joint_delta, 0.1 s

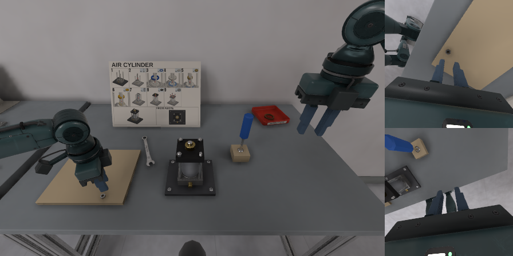R joints 102 58 -80 107 102 -107 -119, 419 -274 256, 0 0 -100, -17 -99 0, 28. L joints 82 61 -90 116 83 -85 -13, 402 259 69, 0 0 -100, 93 37 0, 22. Torso joints 355. Base. Head 0 38. Camera 116 0 496, 79 0 -62, 0 -100 0

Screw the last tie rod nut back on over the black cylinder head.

L485522498505492510559500 B500500500 E501499
